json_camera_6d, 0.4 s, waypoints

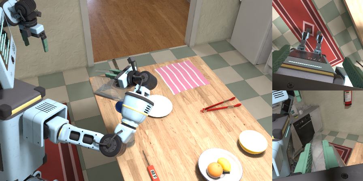R -123 -81 1285, -82 -19 54, 54 -57 62, 22. L -494 -220 1356, -1 74 68, 90 30 -31, 110. Camera 2188, 1 -74 -68
{"right": {"position": [-0.123, -0.081, 1.285], "rotation": [-0.192, -0.802, -0.565, 0.541, -0.567, 0.621], "gripper": 0.022}, "left": {"position": [-0.494, -0.220, 1.356], "rotation": [0.433, -0.605, 0.668, 0.901, 0.301, -0.312], "gripper": 0.110}}

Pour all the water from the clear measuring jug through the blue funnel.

{"right": {"position": [-0.122, -0.081, 1.284], "rotation": [-0.178, -0.799, -0.574, 0.541, -0.567, 0.622], "gripper": 0.000}, "left": {"position": [-0.494, -0.220, 1.356], "rotation": [0.433, -0.605, 0.668, 0.901, 0.301, -0.312], "gripper": 0.110}}
